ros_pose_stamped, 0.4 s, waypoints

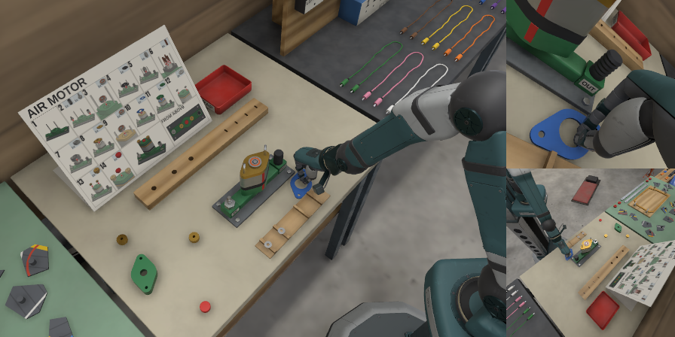R 357 -396 15, 1 -1 -100, 57 -82 1, 0, tips 16 41 124, 17 50 125, 6 45 63. Base. Camera 514 238 964, -2 -58 -82, -100 3 0
pose: {position: {x: 0.3568, y: -0.3958, z: 0.0146}, orientation: {x: 0.954, y: 0.300, z: 0.003, w: 0.004}}
gripper: {position: 0.0000}
thumb: {thumb_x: 0.0156, thumb_y: 0.0407, thumb_z: 0.1241}
index: {index_x: 0.0175, index_y: 0.0504, index_z: 0.1253}
middle: {middle_x: 0.0065, middle_y: 0.0451, middle_z: 0.0625}
base: {forward: 0.0000, left: 0.0000, turn_left: 0.000}

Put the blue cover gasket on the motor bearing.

pose: {position: {x: 0.3176, y: -0.4337, z: 0.0135}, orientation: {x: 0.968, y: 0.252, z: 0.003, w: 0.005}}
thumb: {thumb_x: 0.0162, thumb_y: 0.0503, thumb_z: 0.1202}
index: {index_x: 0.0188, index_y: 0.0401, index_z: 0.1213}
middle: {middle_x: 0.0065, middle_y: 0.0451, middle_z: 0.0624}
